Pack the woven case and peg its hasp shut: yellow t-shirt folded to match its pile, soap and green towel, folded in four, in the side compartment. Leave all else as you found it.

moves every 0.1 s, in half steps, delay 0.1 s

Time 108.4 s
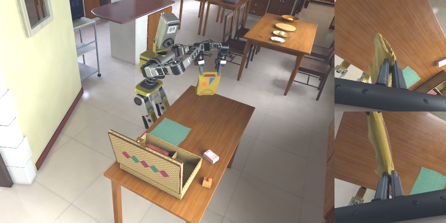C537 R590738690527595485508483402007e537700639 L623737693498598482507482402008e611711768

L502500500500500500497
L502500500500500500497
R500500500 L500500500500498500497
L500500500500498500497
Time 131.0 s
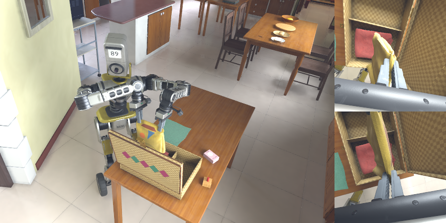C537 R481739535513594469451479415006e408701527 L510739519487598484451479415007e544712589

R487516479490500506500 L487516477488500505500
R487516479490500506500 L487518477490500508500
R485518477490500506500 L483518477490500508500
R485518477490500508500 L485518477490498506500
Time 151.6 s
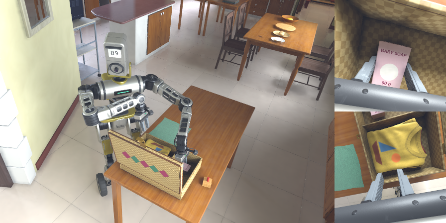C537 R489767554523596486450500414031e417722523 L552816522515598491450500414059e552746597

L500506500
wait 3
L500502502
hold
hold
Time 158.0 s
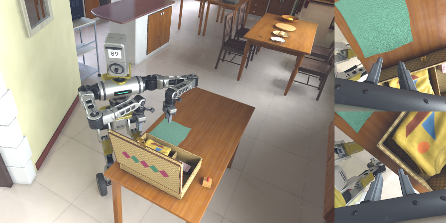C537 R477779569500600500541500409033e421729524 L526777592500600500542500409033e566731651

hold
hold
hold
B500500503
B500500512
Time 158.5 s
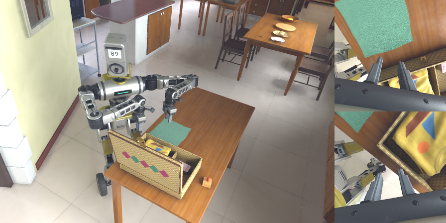C537 R477779569500600500541500409033e421729524 L526777592500600500542500409033e566731651

B500500525
L500500502 B500500538
B500500550
L502500502 B500500560
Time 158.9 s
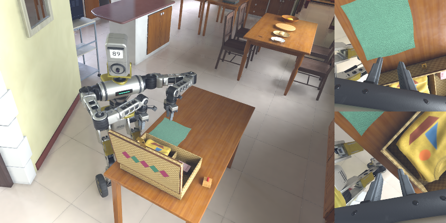C537 R481779572500600500547500412033e428729523 L528777598500600500548500412033e564731660

B500500567
L500500502 B500500572
B500500574
R500500502 B500500574
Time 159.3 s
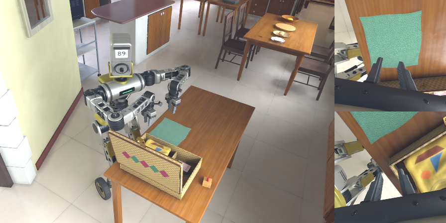C537 R493779584500600500566500425033e449729524 L532777619500600500567500425033e555731685

B500500572
B500500567
B500500560
R500500498 B500500550
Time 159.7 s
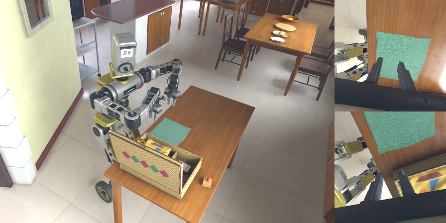C537 R500779597500600500580500441033e471729529 L532777640500600500581500441033e540731709

B500500539
L500500498 B500500527
B500500514
R500500498 L500500498
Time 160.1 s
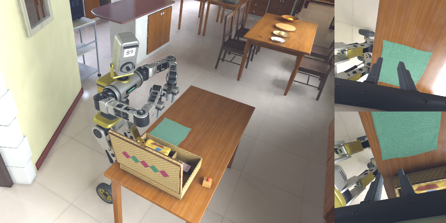C537 R503779603500600500586500450033e483729534 L530777650500600500587500450033e529731721

hold
hold
hold
R496536504 L496538500
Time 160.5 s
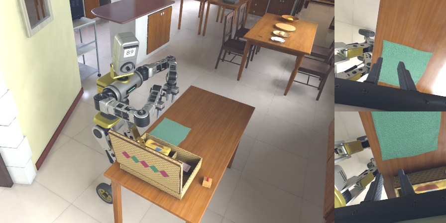C537 R503779603500600500586500450033e484729534 L530777650500600500587500450033e529731721

R492572506 L492578498500502500500
R490586508 L492594500
R490586508 L492592500
R490588508 L490590500
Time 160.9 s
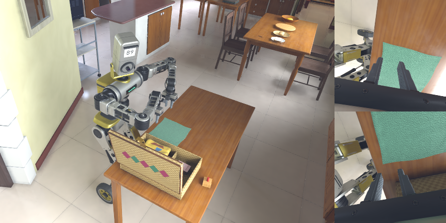C537 R502794604500600500586500450033e484736534 L529793649499600500586500450033e529734722

R492588508 L490590500
R492586510 L492590502
R492580510 L494584502
R494556506 L496558502
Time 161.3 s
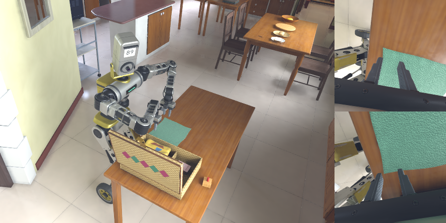C537 R500813606499600500586500450033e484746537 L527813650499600500586500449033e530740720

R498530502 L498530500
R502516500 L500516500
R502516500 L500514500e506496494
R500516498 L500514500e504500494
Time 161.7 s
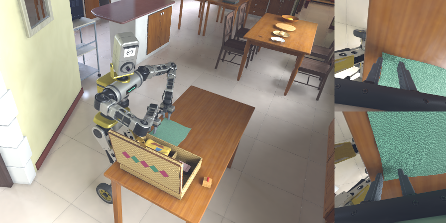C537 R500820607500600500586500450033e483751538 L526820650500600500586500450033e530743718

R500514498 L500514500e502504496
R500508498
L500506500
hold
hold
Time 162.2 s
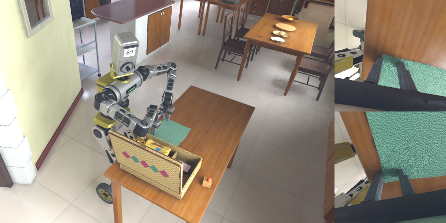C537 R499822607500600500586500450033e483752538 L526822650500600500586500449033e531743718

R502500498 L502500500
R504494498500500500500 L502496498
R508496496 L502498498
R508500496 L502500498
R506506498 L502506500
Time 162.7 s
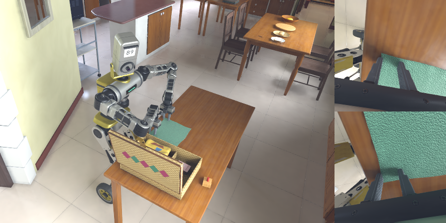C537 R501821606500600500586500450033e483752538 L527821649500600500586500450033e531743718

R502512500 L500510500
L500510500
hold
hold
R500510500500500500497 L500510500500500500497
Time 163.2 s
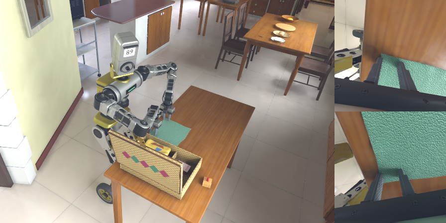C537 R501822606500600500586500450033e483752538 L527822649500600500586500450033e531743717

hold
R500510500500500500497 L500510500500500500497
hold
R500510500500500500497 L500510500500500500497
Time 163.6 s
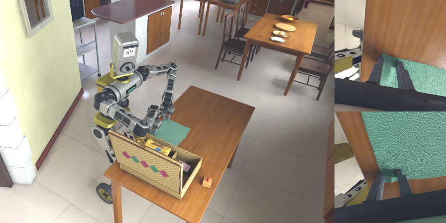C537 R501822606500600500587500450029e483752538 L527822649500600500586500449029e532743717

hold
R500510498500500500497 L502510502500500500497
hold
R502510498500502500497 L502510500500500500497
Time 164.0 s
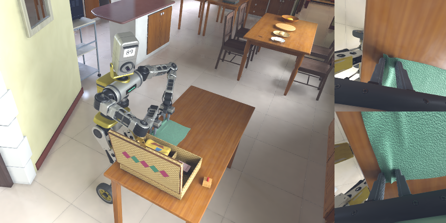C537 R501822606500600500587500450024e483752538 L526822649500600500586500449024e532743717

hold
R500510498500500500497 L502510502500500500497
hold
R500510498498500500497 L502510502500498500497
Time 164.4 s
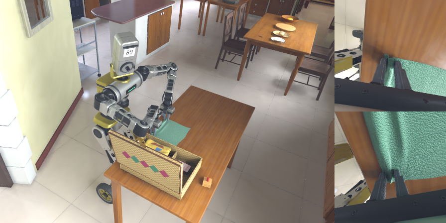C537 R501822606500600500586500450019e483752538 L527822649500600500586500449019e532743717

hold
R500510498500500502497 L502510502500500500497
hold
R500510498500500500497 L502510502500500500497
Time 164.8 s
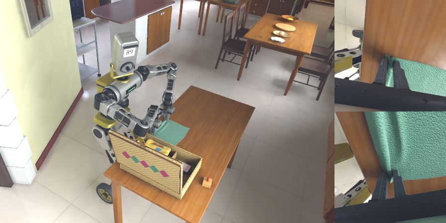C537 R501822606500600500586500450014e483752538 L527822649500600500586500449014e532743717

hold
R500510498500500500497 L502510502500500500497
hold
R500510498500502500497 L500510502500500500497
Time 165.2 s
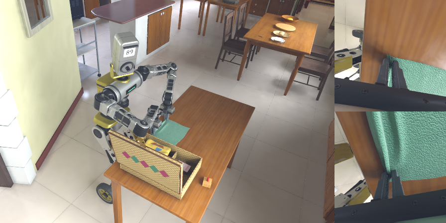C537 R501822606500600500587500450008e483752538 L527822649500600500586499449009e531743717

hold
hold
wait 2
R500510498498500502507
hold
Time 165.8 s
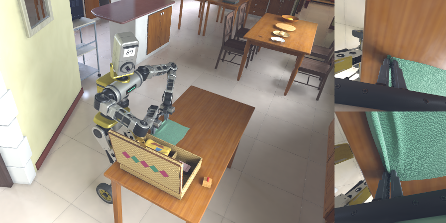C537 R501822606501600500586500449005e483752538 L527822649501600500586499449007e531743717

R500510498500500500507
hold
hold
hold
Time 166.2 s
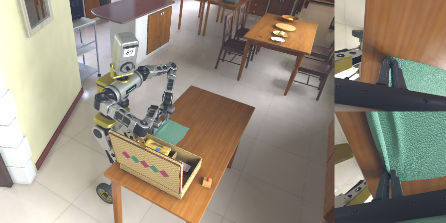C537 R501822606500600500586500449006e483752538 L527822649501600500586499449007e531743717

R500498498500500500504 L500498500502498502497
R500486498 L502486500502500502504
R504478496500500502504 L506478496500500502504
R510476494 L510476492502500502500
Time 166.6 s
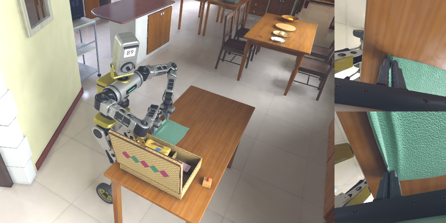C537 R501820606500600500586500450002e483751537 L527820649500600500586500449006e532743717

R516474491502500504500 L516474491
R519468487 L521470487502500504500
R521464485502500504500 L523468487502500506500
R525464483504500506500 L527466485504500506500
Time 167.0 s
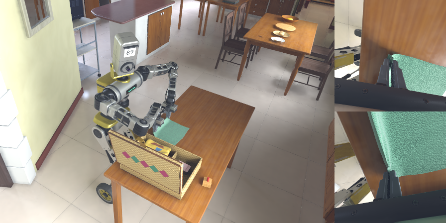C537 R505813604498600501586502450002e483748536 L530813647497600501586503449006e533741716

R527466483504500506500 L529466483504500506500
R529466483504500506500 L529468483504500504500
R531470481504500506500 L531470483504500504500
R531476479504500506500 L533476481504500506500
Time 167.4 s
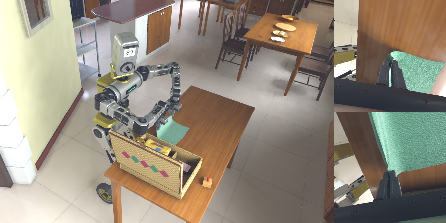C537 R511805600493600505586508450002e482744533 L537806643493600504586508450006e536740712

R531482477502500506500 L533482479504500508500
R533488479502500508500 L533490479504500506500
R533498481504500508500 L535498481506500506500e519498469
R531508481504500506500 L535508481506500506500e519498467
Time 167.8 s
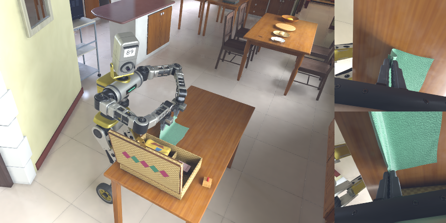C537 R518802595488599507585514450002e482742533 L544803638488599507585514450006e540739707

R531516481504500506500 L533516481504500506500
R531522481504500506500 L531520481504500504500
R531528483504500506500 L529526481504500506500
R527534483504500506500 L529530481504500506500
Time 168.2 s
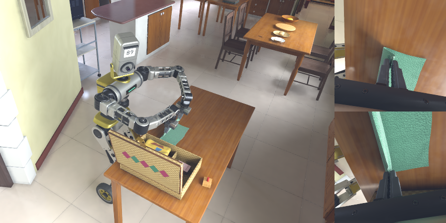C537 R525805591483598510585520451002e483744535 L551806634483598511585520451006e544740699

R525536483502500504500 L529532483502500504500
R525534483502500504500 L527534485502500504500
R525532485502500504500 L525534487502500504500
R523532487502500504500 L521532487502500502500
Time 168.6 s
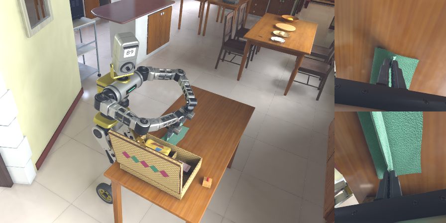C537 R530813588479597512584525451002e484748538 L557813631478597512584525451006e546743691

R517528489502500504500 L517526489502500502500
R514522491502500502500 L514520491502500502500
R508512494 L508512494
R502504498
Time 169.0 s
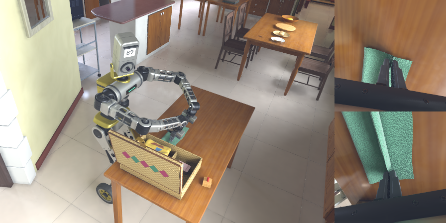C537 R534818585476596514583527452002e486751542 L560818628476596514583528452006e547746686

hold
hold
hold
R502498500500500500529 L502498500500500500526
R502496498 L504496500
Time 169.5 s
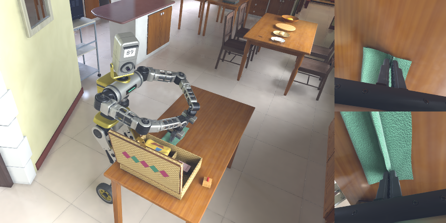C537 R534818585477596514583527452002e486751542 L560819628476596514583527452006e547747685

R504494498 L506496498
R506494498 L506496496
hold
hold
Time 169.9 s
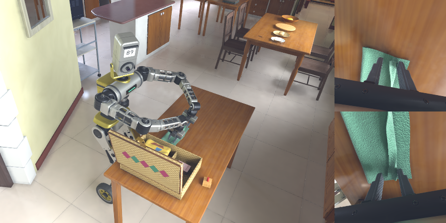C537 R535818585477596514583527452031e486751543 L561818628476596514583527452032e547746685

hold
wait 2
R506502496492500490500 L506502496494500490500
R512502493487500477500 L512502493487500477500
R515502489485500471500 L516502493483500471500
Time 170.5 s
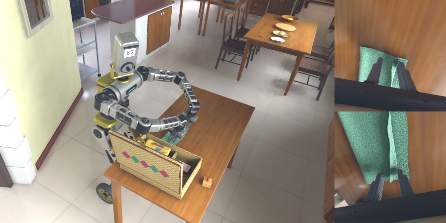C537 R536818584482598510585521451031e486750542 L562818627482598511584521451032e547746685

R515502489485500473500 L516502491483500473500
R519500489489500479500 L519502489489500479500
R521500487493500486500 L519502489493500486500
R523500485494500490500 L521500487494500490500
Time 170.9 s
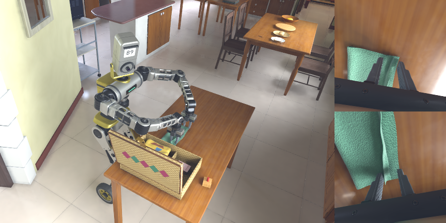C537 R540818582499600501587501450031e484748538 L566818625499600501586501450032e546745691

R523502487494500490500 L521500487494500492500
R522502489492500490500 L523500487494500490500
R523502487494500490500 L522502489494500490500
R524500489494500490500 L523502487494500490500
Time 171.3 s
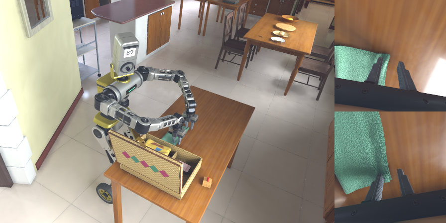C537 R544818579506600496586493450031e485747538 L570818623506600497586494450032e546746691

R523498487494500492500 L521498487494500492500
R514484493498500498500 L514482491
R506468496502500502500 L508468496502500502500
R504460498504500504500 L504460496504500506500e506478490
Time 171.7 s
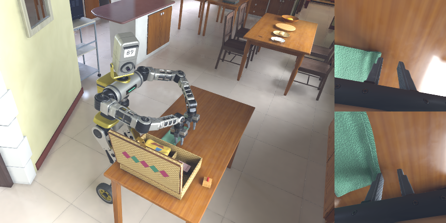C537 R548816577511599494586488450031e485746539 L574816620511599494586487450032e546746690

R504462498504500506500 L504462496504500506500
R502476498 L504476498
R500492500 L500492500
hold
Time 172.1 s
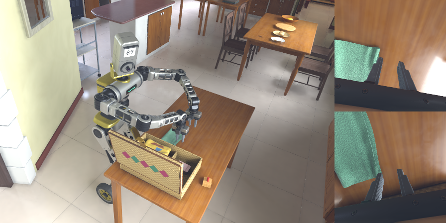C537 R549809577508600496586491450031e486742539 L575810619508600496586491450032e547742689

hold
R490480504 L494492504502514500504
R480460505500500502500 L488484505502528502500
R476452505 L486480505502532502500
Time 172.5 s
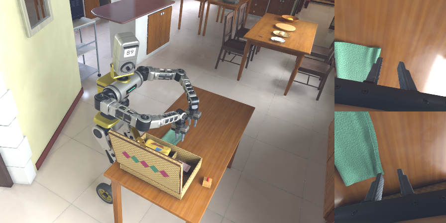C537 R547806577508600496586491450031e486741538 L574808620507600496582492444036e547742689

R476452505502500502500 L488482505504532500500
R476452503 L488482507504532500500
R478452505 L486482507504532502500
R478452507500500502500 L486482507504532502500
